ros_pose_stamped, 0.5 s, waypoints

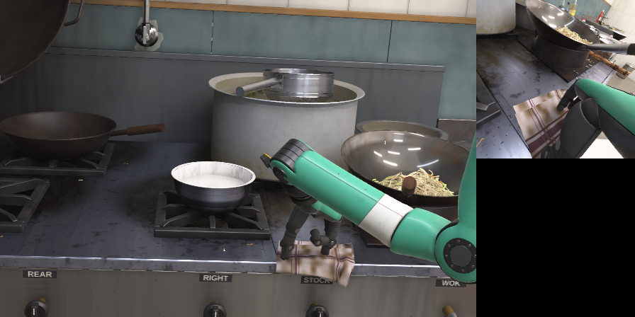R 512 -112 824, 23 0 -97, -33 -94 -8, 57, tips 21 5 153, 21 111 155, 9 55 93. Camera -270 1067 1442, 62 -73 -29, -75 -66 6
pose: {position: {x: 0.5118, y: -0.1122, z: 0.8244}, orientation: {x: -0.979, y: 0.169, z: -0.115, w: 0.021}}
gripper: {position: 0.0571}
thumb: {thumb_x: 0.0211, thumb_y: 0.0054, thumb_z: 0.1532}
index: {index_x: 0.0212, index_y: 0.1113, index_z: 0.1547}
middle: {middle_x: 0.0087, middle_y: 0.0546, middle_z: 0.0928}

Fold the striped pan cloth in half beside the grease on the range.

pose: {position: {x: 0.5171, y: -0.0970, z: 0.8224}, orientation: {x: -0.971, y: 0.203, z: -0.122, w: 0.016}}
gripper: {position: 0.0559}
thumb: {thumb_x: 0.0213, thumb_y: 0.0058, thumb_z: 0.1535}
index: {index_x: 0.0211, index_y: 0.1109, index_z: 0.1547}
middle: {middle_x: 0.0089, middle_y: 0.0546, middle_z: 0.0919}
